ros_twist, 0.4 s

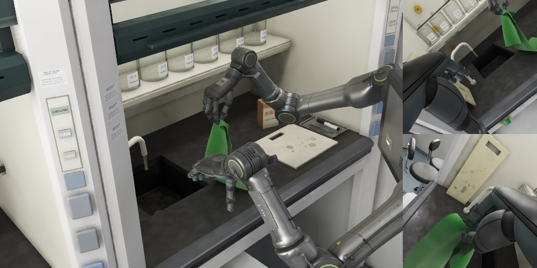R 697 -268 329, 10 9 -99, 75 65 14, 0, tips 19 49 147, 25 66 149, 5 67 149, -15 62 145, -33 64 130. L 686 203 344, 15 -20 -97, -55 80 -25, 114, tips 18 13 147, 25 -124 148, 5 -125 149, -15 -125 145, -33 -123 122. Camera 621 1296 1117, 8 -88 -47, -100 -7 -5

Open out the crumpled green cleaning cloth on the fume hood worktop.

right_twist: {linear: {x: 0.000, y: 0.000, z: 0.000}, angular: {x: 0.00, y: 0.00, z: 0.00}}
right_gripper: {position: 0.000}
right_thumb: {thumb_x: 0.000, thumb_y: 0.000, thumb_z: 0.000}
right_index: {index_x: 0.000, index_y: 0.000, index_z: 0.000}
right_middle: {middle_x: 0.000, middle_y: 0.000, middle_z: 0.000}
right_ring: {ring_x: 0.000, ring_y: 0.000, ring_z: 0.000}
right_little: {little_x: 0.000, little_y: 0.000, little_z: 0.000}
left_twist: {linear: {x: 0.000, y: 0.000, z: 0.000}, angular: {x: 0.00, y: 0.00, z: 0.00}}
left_gripper: {position: 0.114}
left_thumb: {thumb_x: 0.000, thumb_y: 0.000, thumb_z: 0.000}
left_index: {index_x: 0.000, index_y: 0.000, index_z: 0.000}
left_middle: {middle_x: 0.000, middle_y: 0.000, middle_z: 0.000}
left_ring: {ring_x: 0.000, ring_y: 0.000, ring_z: 0.000}
left_little: {little_x: 0.000, little_y: 0.000, little_z: 0.000}
